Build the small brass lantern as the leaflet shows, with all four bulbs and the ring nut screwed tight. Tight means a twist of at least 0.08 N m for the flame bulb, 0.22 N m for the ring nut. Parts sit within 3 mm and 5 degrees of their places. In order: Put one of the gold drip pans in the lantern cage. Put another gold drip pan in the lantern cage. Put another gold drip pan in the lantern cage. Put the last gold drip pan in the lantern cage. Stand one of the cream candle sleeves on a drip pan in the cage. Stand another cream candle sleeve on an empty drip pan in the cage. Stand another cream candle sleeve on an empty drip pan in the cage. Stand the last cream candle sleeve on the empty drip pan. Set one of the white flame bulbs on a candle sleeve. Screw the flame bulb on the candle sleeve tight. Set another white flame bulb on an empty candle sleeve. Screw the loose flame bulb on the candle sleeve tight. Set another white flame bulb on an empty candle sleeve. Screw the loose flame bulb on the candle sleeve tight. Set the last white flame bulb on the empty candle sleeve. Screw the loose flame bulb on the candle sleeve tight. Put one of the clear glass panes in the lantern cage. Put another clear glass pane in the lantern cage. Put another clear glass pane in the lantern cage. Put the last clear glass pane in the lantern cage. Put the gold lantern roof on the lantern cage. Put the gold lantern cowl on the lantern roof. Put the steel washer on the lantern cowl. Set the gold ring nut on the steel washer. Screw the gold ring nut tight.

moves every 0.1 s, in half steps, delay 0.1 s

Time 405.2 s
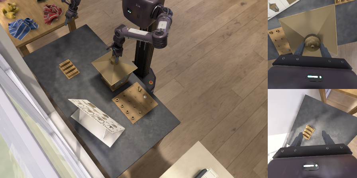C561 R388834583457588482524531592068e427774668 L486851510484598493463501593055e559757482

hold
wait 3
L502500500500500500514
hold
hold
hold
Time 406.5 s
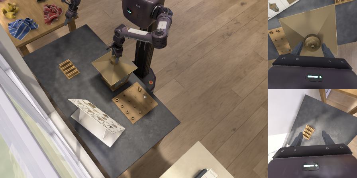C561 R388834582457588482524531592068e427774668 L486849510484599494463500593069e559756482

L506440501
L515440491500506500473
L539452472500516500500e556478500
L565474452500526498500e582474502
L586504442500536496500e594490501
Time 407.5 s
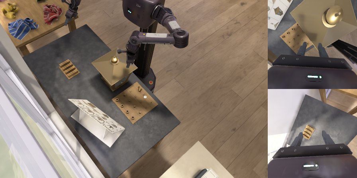C561 R389834582457588482524531592068e427774668 L516849490488599501507500600042e595759482

L568590461499532494500e532546501
L566592462496532496500e534562501
L566594462496532496500e530562503
L566594462496534496500e522554504
L562596462496536496500e516544504
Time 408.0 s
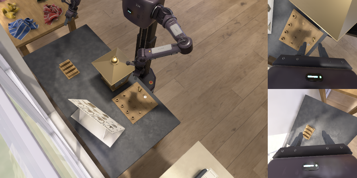C561 R389834582457588482524531592068e427774668 L534875479495600502537500593042e604774484

Re496498496 L560596462496538496500e504536502
L560596464496540496500e502538502
L556594467496540498500e492536499
L549590473496536498500e488540499
L536582479496530500500e484540498
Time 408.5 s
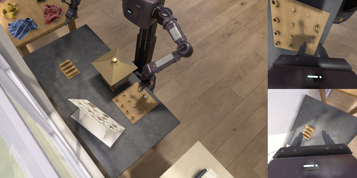C561 R389834582457588482524531592068e427774668 L550903469500600501568500573042e604785484

L521570490498520500500
L510552497
L504534500500502500500
L502518502
L500506502
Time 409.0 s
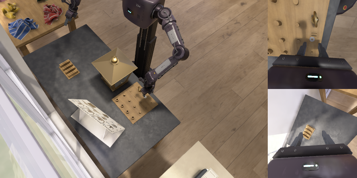C561 R389834582457588482524531592068e427774668 L554918467500600501577499564042e599791483

hold
hold
hold
hold
L500498504
L498498504
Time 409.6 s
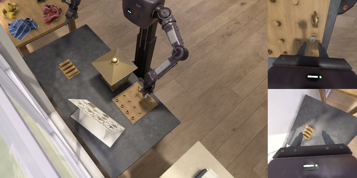C561 R389834582457588482524531592068e427774668 L554919467500600500577500564042e599791483

hold
hold
L502516502
L504532502
L502540500
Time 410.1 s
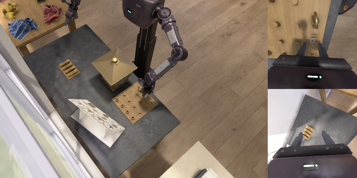C561 R389834582457588482524531592068e427774668 L554922467500600500577500564042e597793483

L502540500498500502500
L500530502
L502516502500500500460
L502508502
hold
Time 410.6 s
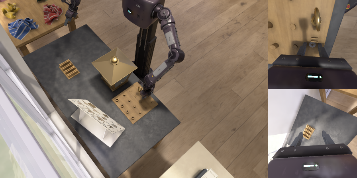C561 R389834582457588482524531592068e427774668 L554930467500600500577500564035e594798483

hold
hold
hold
hold
L500480500
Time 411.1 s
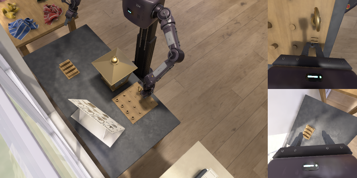C561 R389834582457588482524531592068e427774668 L554930467500600500577500564022e594798483

L500456502
L493434507e522460496
L485418511
L470406519
L457402526
